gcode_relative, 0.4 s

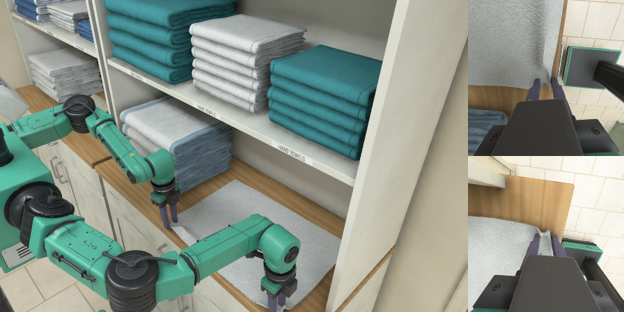R 416 -550 15, 7 1 -100, -100 -4 -7, 24. L 403 -127 15, 5 1 -100, -98 -17 -5, 24. Camera -37 -865 810, 58 60 -55, 72 -69 0

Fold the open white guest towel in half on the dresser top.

T1 G91 G1 X13.5 Y0.2 Z1.3 A-0.2 B4.5 C-0.1 S7.5
T2 G91 G1 X12.9 Y1.8 Z1.8 A-0.7 B4.2 C0.1 S6.8
